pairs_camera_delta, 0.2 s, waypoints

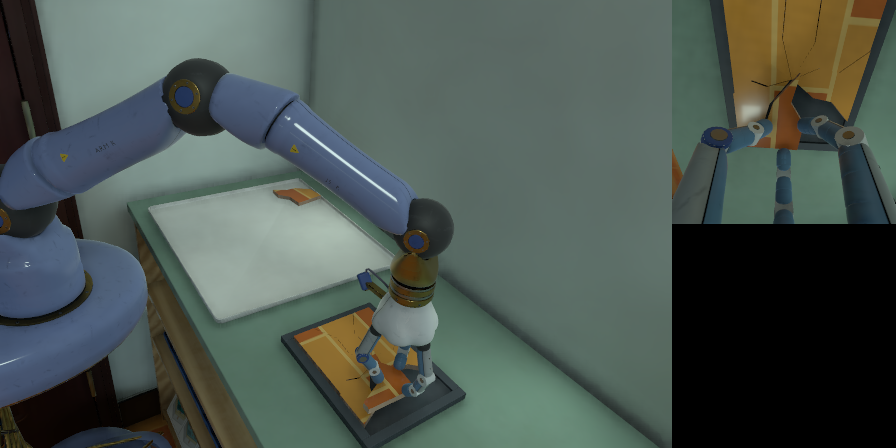R 87 222 742, -8 86 50, 99 1 15, 36, tips 0 -24 146, 23 13 147, -24 14 146. Base. Camera 616, 8 -86 -50

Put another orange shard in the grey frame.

position x=+4 y=+17 z=-6 rotation rx=+0.3 ry=-1.2 rz=-0.7 grip=-14 thumb thumb_x=+0 thumb_y=+14 thumb_z=-6 index index_x=-19 index_y=-11 index_z=-10 middle middle_x=+20 middle_y=-11 middle_z=-9 | base forward=+0 left=+0 turn_left=+0.0
